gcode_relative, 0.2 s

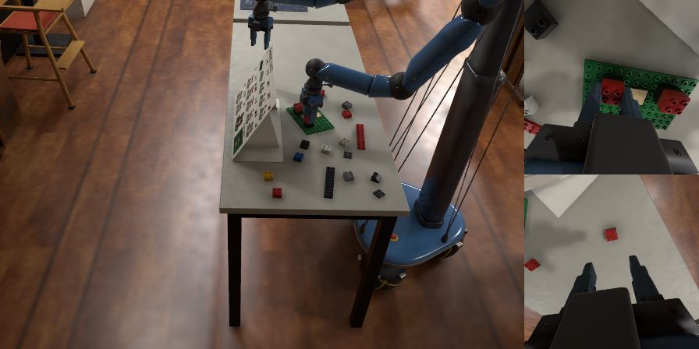R 719 -308 196, 0 0 -100, 88 -47 -1, 52. L 519 12 47, 0 0 -100, 39 -92 0, 30. Base. Camera 776 1620 1203, -4 -74 -67, -100 2 4

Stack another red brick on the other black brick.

T2 G91 G1 X0.0 Y0.0 Z0.0 A0.0 B0.0 C0.0 S46.4
